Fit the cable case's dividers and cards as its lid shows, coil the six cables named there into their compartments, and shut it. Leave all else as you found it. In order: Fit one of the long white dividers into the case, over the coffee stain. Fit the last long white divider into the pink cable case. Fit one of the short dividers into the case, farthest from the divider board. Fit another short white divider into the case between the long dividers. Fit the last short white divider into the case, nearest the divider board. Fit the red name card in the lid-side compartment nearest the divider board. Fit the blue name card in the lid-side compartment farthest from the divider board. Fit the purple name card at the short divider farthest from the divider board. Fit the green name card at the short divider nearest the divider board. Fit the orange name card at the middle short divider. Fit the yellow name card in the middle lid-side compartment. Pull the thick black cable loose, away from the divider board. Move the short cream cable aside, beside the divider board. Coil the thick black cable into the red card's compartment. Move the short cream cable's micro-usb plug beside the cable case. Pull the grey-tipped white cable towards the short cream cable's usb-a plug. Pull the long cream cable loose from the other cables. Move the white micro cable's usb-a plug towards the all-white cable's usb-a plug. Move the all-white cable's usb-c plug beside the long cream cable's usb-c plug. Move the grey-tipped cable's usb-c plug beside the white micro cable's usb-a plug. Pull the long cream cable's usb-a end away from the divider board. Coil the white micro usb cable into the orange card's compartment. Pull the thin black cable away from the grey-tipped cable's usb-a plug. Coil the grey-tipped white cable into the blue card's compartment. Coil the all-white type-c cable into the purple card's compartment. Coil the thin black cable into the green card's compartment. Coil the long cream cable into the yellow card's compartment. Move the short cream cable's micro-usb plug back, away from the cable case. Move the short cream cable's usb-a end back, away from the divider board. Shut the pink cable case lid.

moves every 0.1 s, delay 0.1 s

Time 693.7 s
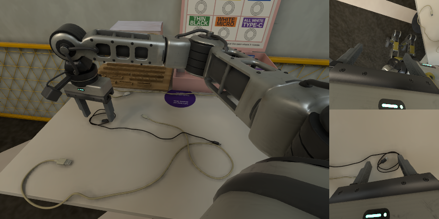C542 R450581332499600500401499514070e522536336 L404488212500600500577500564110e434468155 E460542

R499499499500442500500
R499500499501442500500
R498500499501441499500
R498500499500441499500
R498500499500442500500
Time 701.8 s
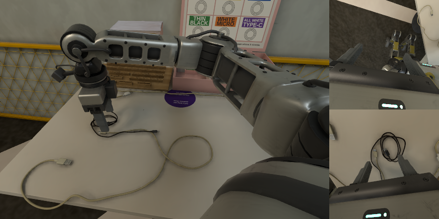C542 R457581329500600500481500598070e528536338 L404488212500600500577500564110e434468156 E460542

hold
hold
R494501500500514500460
R488501499500529500460
R483502499500542500460
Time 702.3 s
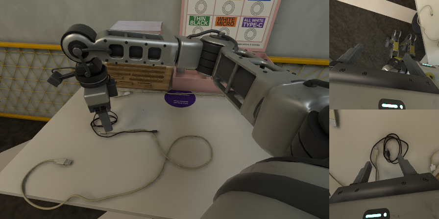C542 R457581329500600500473500596068e528536338 L404488212500600500577500564110e434468156 E460542

R481502500500549501489
R479503500500552501500
R480503500500550500500
R485507499500538500500
R491511500500523500500
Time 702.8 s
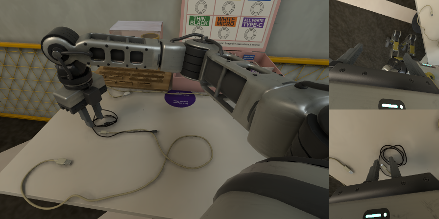C542 R447582328500600500555500583026e518538335 L404488212500600500577500564110e434468156 E460542

R497515500500510500500
R499514500
R500509500
R500503500500500501474
hold
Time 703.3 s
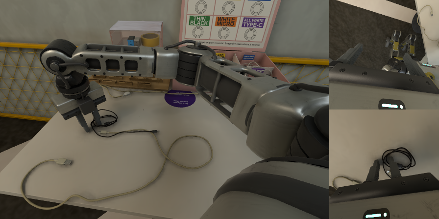C542 R445588328500600500571500570026e516541334 L404488212500600500577500564110e434468156 E460542

hold
hold
hold
hold
R500498500
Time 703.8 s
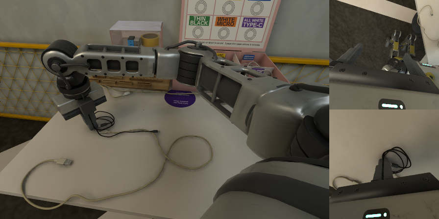C542 R445588328499600500572500570002e517541334 L404488212500600500577500564110e434468156 E460542

R500488500
R500477500
R502469500501501500500
R504466499500503499500
R509461500500507499500e505473503 Le500500499
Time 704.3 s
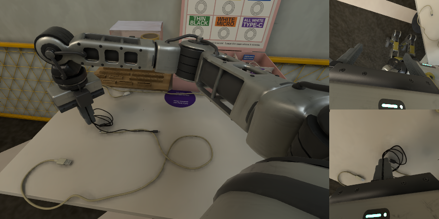C542 R445580328499600500572500570002e516537335 L404488212500600500577500564110e434468156 E460542

R515456499500512500500e514461505
R519451499500515500500e519453504 Le501500500
R522450499500517500500e519454500
R525452499501517500500e522456497
R528452499503517500500e527457495
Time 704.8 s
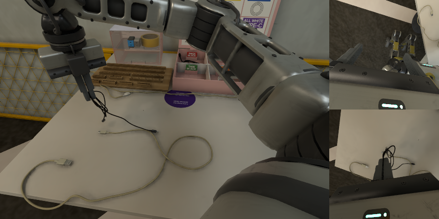C542 R453556328500600501585500552002e523517336 L404488211500600500577500564110e434468156 E460542

R533457499505516500500e531460493
R537461500507516500500e534464490
R541464501509515500500e537465486
R541467501510514499500e536467483
R533474501508511499500e528476486
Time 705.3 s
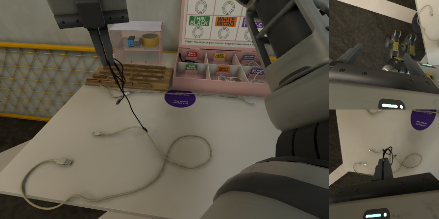C542 R471534328500599512597497525002e540496331 L404488211500600500577500564110e434468156 E460542

R523482501506508499500e519485489
R511491500e510492494
R503497500501501500500
hold
hold
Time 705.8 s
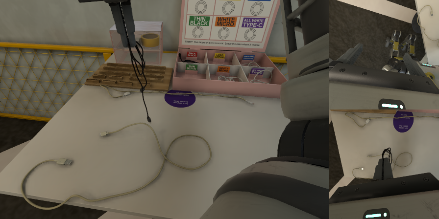C542 R482526328503598521599495512002e549489327 L404488212500600500577500564110e434468156 E460542

hold
hold
hold
hold
hold
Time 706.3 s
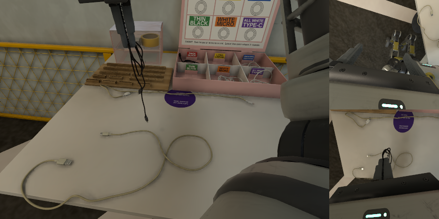C542 R482526328503598521599495512002e549489327 L404488212500600500577500564110e434468155 E460542

hold
hold
hold
hold
hold
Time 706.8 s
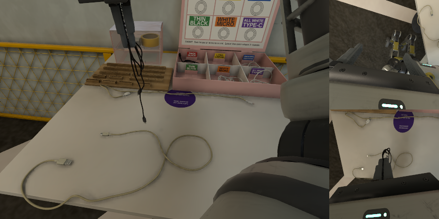C542 R481526328503598521599495512002e549489327 L404488212500600500577500564110e434468155 E460542

hold
hold
hold
hold
hold
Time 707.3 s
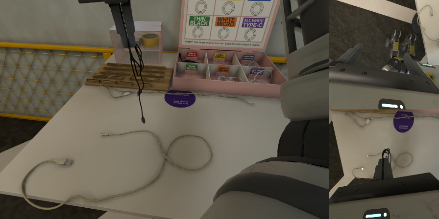C542 R481526328503598521599495512002e549489327 L404488212500600500577500564110e434468155 E460542

hold
hold
hold
hold
R508494512506503500500e510493493
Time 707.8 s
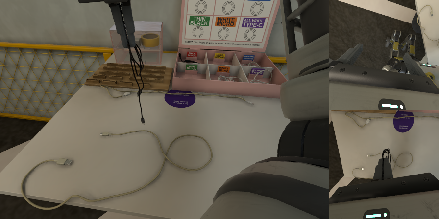C542 R481526328503598521599495512002e549489327 L404488212500600500577500564110e434468156 E460542

R518488526513506501500e519491490
R527481538519509502500e525495491
R532478546523511502500
R535477550524511502500
R537479550522510501500
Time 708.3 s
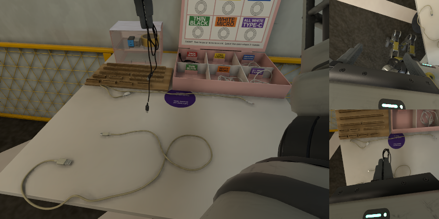C542 R492519343504590544600496499002e559487323 L404488212500600500577500564110e434468156 E460542

R536485548517508501500
R534492545512505501500e525516498
R533499543507503500500
R532503541
R530506538
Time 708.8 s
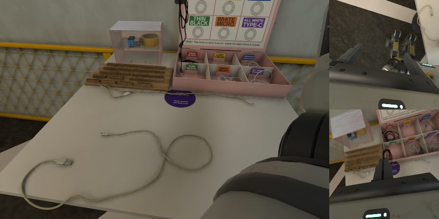C542 R510512367509575566599500486002e573495322 L404488211500600500577500564110e434468156 E460542

R526505532
R519503524
R513501516
R506500509
R502500503
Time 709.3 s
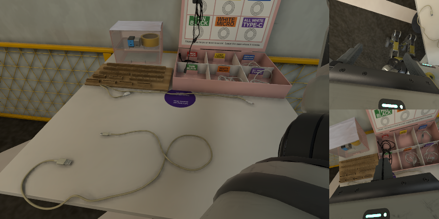C542 R522515382510575566599499486002e579503323 L404488212500600500577500564110e434468156 E460542

hold
hold
hold
hold
hold
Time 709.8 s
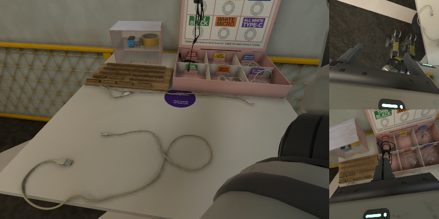C542 R523515383510575566599499486002e579503323 L404488212500600500577500564110e434468156 E460542

hold
hold
hold
hold
hold
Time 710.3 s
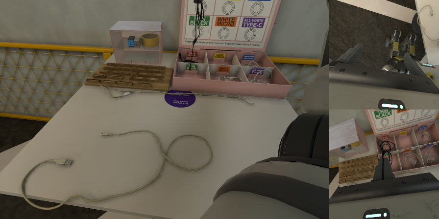C542 R523515383510575566599499486002e579503323 L404488212500600500577500564110e434468156 E460542

hold
hold
hold
hold
hold
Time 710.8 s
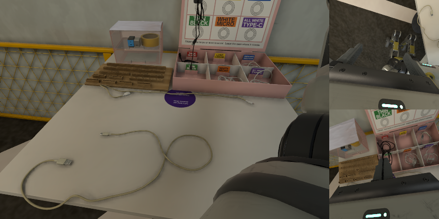C542 R523515383510575566599499486002e579503323 L404488212500600500577500564110e434468156 E460542

hold
hold
hold
hold
R508505509499500500500
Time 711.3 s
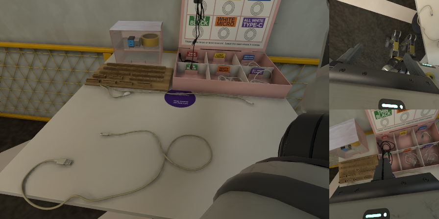C542 R523515383510575566599499486002e579503323 L404488212500600500577500564110e434468156 E460542

R516510517498500501500
R521515522497500501500
R521515523497500501500
R520517522497500500500
R519521520496501500500
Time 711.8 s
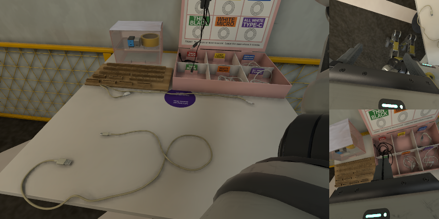C542 R531520392509577563599500486002e581508323 L404488212500600500577500564110e434468156 E460542

R515526514495500501500
R511531507494500501500
R507533496494500501500
R503532487494500501500
R498530480494500501500
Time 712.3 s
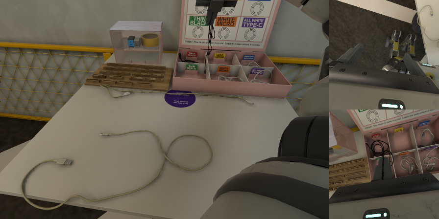C542 R538534397508583555599500486002e584514322 L404488212500600500577500564110e434468155 E460542

R495528477494500501500
R493528478494500501500
R491529480493500501500
R487531486493500501500
R484532492493500501500e494495504
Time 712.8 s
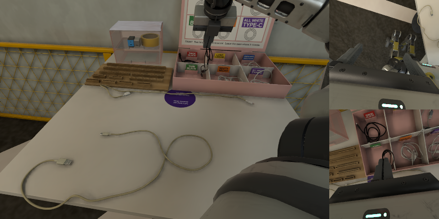C542 R535550386506589546599500486002e588520321 L404488212500600500577500564110e434468156 E460542

R483531499492500501500e489493508
R482529505492500501500e485495511
R481530508492500501500e481496513
R481529510493500502500e479494513
R483527510493500502500
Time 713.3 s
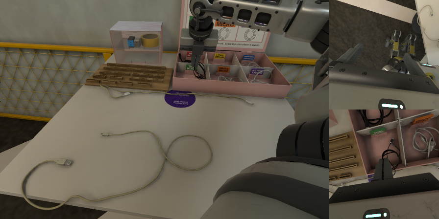C542 R526567386505594533599499486002e581518325 L404488212500600500577500564110e434468155 E460542

R485526510493500501500
R489524508494500501500
R493522506495500501500
R496520505495500501500
R497517505496500501522
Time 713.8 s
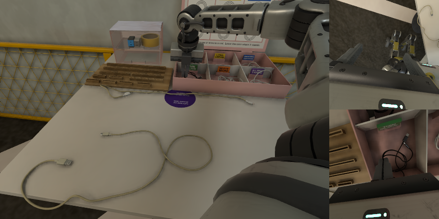C542 R519580391503598521599500486002e571517331 L404488212500600500577500564110e434468155 E460542

R498510503
hold
hold
hold
hold
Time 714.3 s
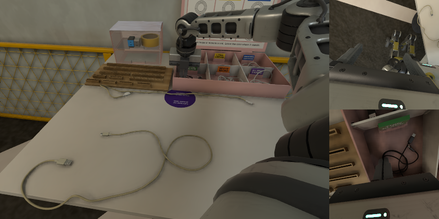C542 R518585392502598518599500486002e568519333 L404488212500600500577500564110e434468155 E460542

hold
hold
hold
hold
R500498499
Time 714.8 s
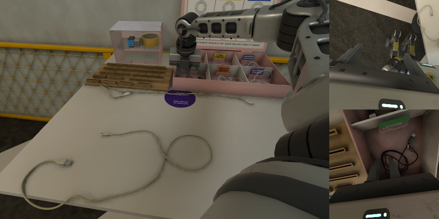C542 R518585392502598518599500486024e568519333 L404488212500600500577500564110e434468155 E460542

R501490495501500500500
R501481490502500499500
R501476486503500499500
R502474485504500499500
R506471484504500500500
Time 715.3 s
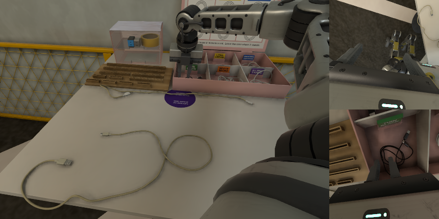C542 R519578388503598521599500486024e572517331 L404488212500600500577500564110e434468155 E460542

R509470484504500500500
R509474486504500499500
R507481489503500499500
R504490493
hold
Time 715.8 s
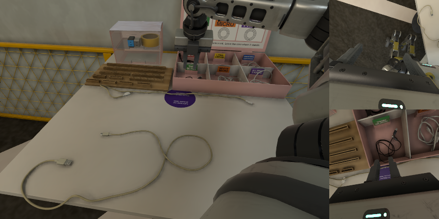C542 R522564381504596528599500486024e581517326 L404488212500600500577500564110e434468156 E460542

R500500500
hold
R499499498
R492497488
R484495476500499500506e498494500
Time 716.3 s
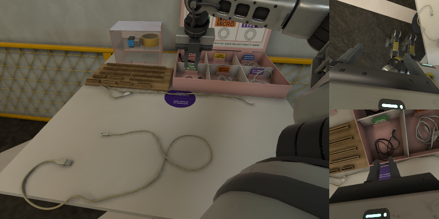C542 R522563379504596528599500486024e581517325 L404488212500600500577500564110e434468155 E460542

R474493463500497499500e495489501
R467493455499494499500
R460496454497486498500
R456501456496479497500
R453504458495474497500
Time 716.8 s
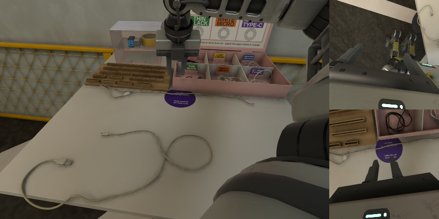C542 R506560359502596527600498501030e576512327 L404488212500600500577500564110e434468156 E460542

R452505459495473497500e464484511
R452505459495472497500e460482509
R452505459495472497500e457485508
R452505460495472497500e453488506
R452505460495472497500
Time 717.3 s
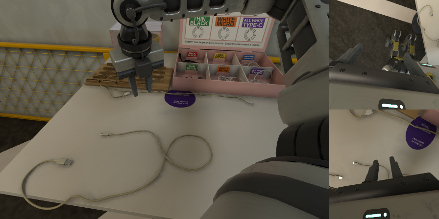C542 R481563337497598518587493549030e556504333 L404488212500600500577500564110e434468156 E460542

R453505460495472497500
R453505459495472497500
R454505460495472497500
R454505460495472497500e445501490
R454505460495472497500
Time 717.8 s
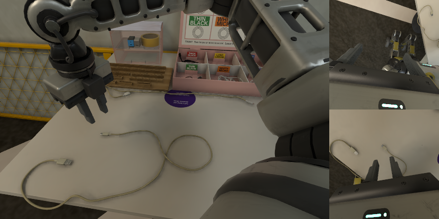C542 R456565315497600507550495586030e528502333 L404488212500600500577500564110e434468156 E460542

R455507461495473497500
R466518470496479498500
R478528481497487499500
R490530493499494500500
R497525499
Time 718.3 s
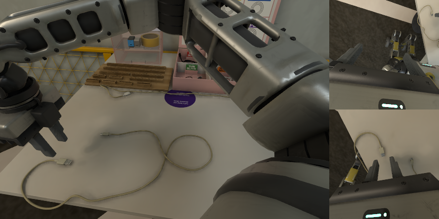C542 R438575300501600500515500599030e504507326 L404488212500600500577500564110e434468156 E460542

R500515500
hold
hold
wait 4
R501499500
hold
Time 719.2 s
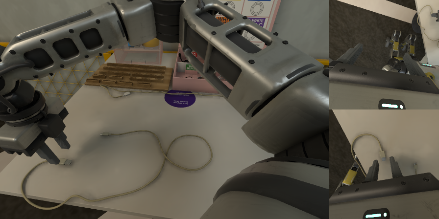C542 R437580300500600500515500599030e503511327 L404488212500600500577500564110e434468156 E460542

hold
hold
R496507500
R493513500
R493516499
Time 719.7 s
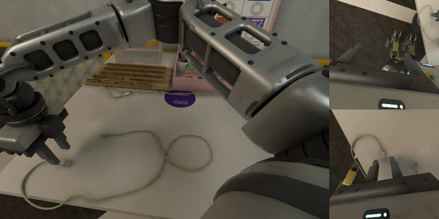C542 R437581300500600500515500599030e502511326 L404488211500600500577500564110e434468156 E460542

R495514499500500501500
R497512500
R499511500
hold
R500502500500500500470
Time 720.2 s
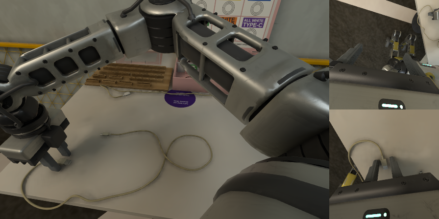C542 R435588299500600500515500599030e500515326 L404488212500600500577500564110e434468156 E460542

hold
hold
hold
R500497500
R500485500500501500500
R501470501500504501500
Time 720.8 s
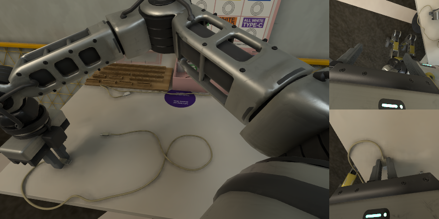C542 R435588299500600500515500599014e500515326 L404488212500600500577500564110e434468156 E460542

R503457505502517503500
R505448511505532505500e516463497
R507442515507545507500e519457493
R510440517507552508500e522457491
R515440518506553510500
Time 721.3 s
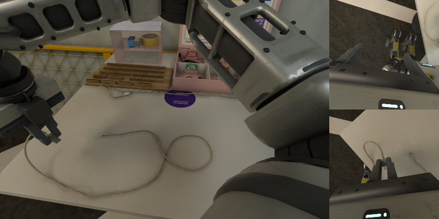C542 R437565303494599508554497584014e507500325 L404488212500600500577500564110e434468156 E460542

R519441518505551512500
R525443518503546514500
R529445518501541516500
R533447518500538517500
R534448517499536518500
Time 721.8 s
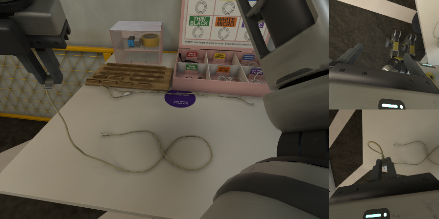C542 R448534313484596524598513512014e526483321 L404488212500600500577500564110e434468156 E460542

R535448517499535518500e548485489
R535448518499534518500
R536449517499532518500
R536450516498529519500
R537449513497523521500
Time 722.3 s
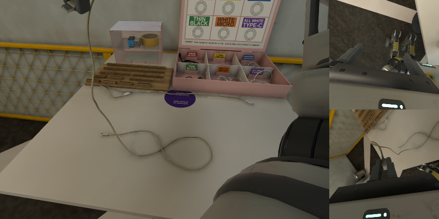C542 R467506322472589537577544453014e550476316 L404488212500600500577500564110e434468155 E460542

R538449511496517523500e540514499
R539450509495510526500e538524505
R539451508495505527500e535529507
R540451506495501528500e531532508
R540451504495499529500e527530505
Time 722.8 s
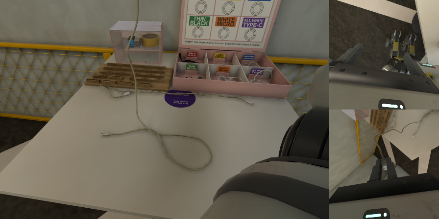C542 R487479327446574540536563432014e571485316 L404488211500600500577500564110e434468155 E460542

R540450504495498529500e522528504
R541449504496497529500
R541449505496497529500e515520501
R543448504496498530500e512516500
R543448504498501529500e509512499
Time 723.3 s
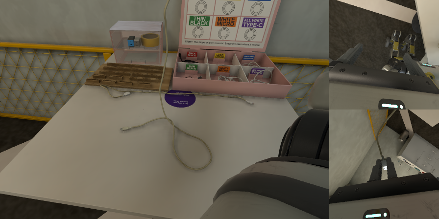C542 R509452330413538532503568426014e582498317 L404488212500600500577500564110e434468156 E460542

R545448504501504528500e506508499
R546448503504508526500e504503498
R548449503507513525500e503499497
R549449500511518524500e500496498
R551450500513523522500e496492499
